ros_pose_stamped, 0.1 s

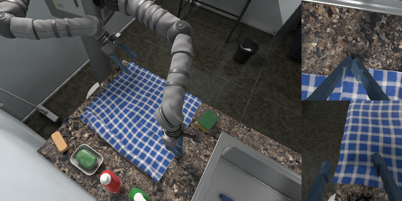R 193 365 58, -4 67 -74, 100 7 0, 90. L 533 740 17, 17 34 -92, 96 -27 7, 0. Camera 744 660 774, -46 -14 -87, -36 93 4
right_pose: {position: {x: 0.1930, y: 0.3647, z: 0.0581}, orientation: {x: -0.636, y: -0.683, z: -0.246, w: 0.262}}
right_gripper: {position: 0.0903}
left_pose: {position: {x: 0.5334, y: 0.7401, z: 0.0170}, orientation: {x: -0.779, y: -0.596, z: -0.174, w: 0.088}}
left_gripper: {position: 0.0000}

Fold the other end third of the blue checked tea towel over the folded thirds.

right_pose: {position: {x: 0.1930, y: 0.3647, z: 0.0580}, orientation: {x: -0.636, y: -0.683, z: -0.246, w: 0.261}}
left_pose: {position: {x: 0.4994, y: 0.7439, z: 0.0160}, orientation: {x: -0.765, y: -0.613, z: -0.172, w: 0.092}}
left_gripper: {position: 0.0005}
